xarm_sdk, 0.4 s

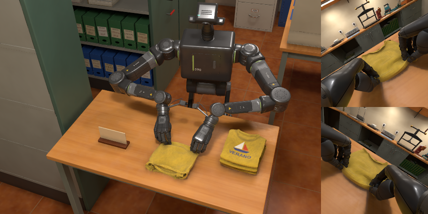R 528 -126 23, 19 21 -96, 98 -2 19, 0, tips 17 37 124, 22 50 126, 5 50 125, -11 43 120, -28 49 109. L 550 2 20, 12 -26 -96, -94 28 -19, 0, tips 17 -39 124, 22 -54 127, 4 -53 124, -13 -48 122, -27 -49 109. Base. Camera 1717 157 1260, -75 -20 -64, -22 98 -5
right.set_servo_cartesian([527.8, -126.2, 22.8, 168.7, -12.1, 91.1])
right.set_gripper_position(0)
right.move_thumb(16.5, 37.1, 123.9)
right.move_index(22.0, 50.3, 125.7)
right.move_middle(4.9, 50.1, 125.3)
right.move_ring(-11.0, 43.1, 119.5)
right.move_little(-28.0, 49.1, 109.0)
left.set_servo_cartesian([549.5, 2.3, 20.4, -168.7, -12.1, -108.8])
left.set_gripper_position(0)
left.move_thumb(17.4, -38.9, 124.2)
left.move_index(22.0, -53.6, 126.6)
left.move_middle(3.8, -53.0, 123.6)
left.move_ring(-12.7, -48.1, 122.5)
left.move_little(-27.4, -48.8, 109.2)
base.move(0.0, 0.0, 0.0)

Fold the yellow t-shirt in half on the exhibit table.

right.set_servo_cartesian([527.7, -126.9, 40.3, 169.9, -12.2, 90.9])
right.move_thumb(21.5, 78.8, 99.0)
right.move_index(17.6, 23.3, 110.6)
right.move_middle(4.9, 37.5, 118.5)
right.move_ring(-10.9, 42.4, 119.2)
left.set_servo_cartesian([550.5, 3.2, 40.2, -169.9, -11.6, -109.0])
left.move_thumb(21.9, -80.4, 98.5)
left.move_index(18.0, -24.6, 111.9)
left.move_middle(4.7, -44.8, 119.5)
left.move_ring(-12.4, -47.7, 121.8)
left.move_little(-27.3, -48.7, 109.2)
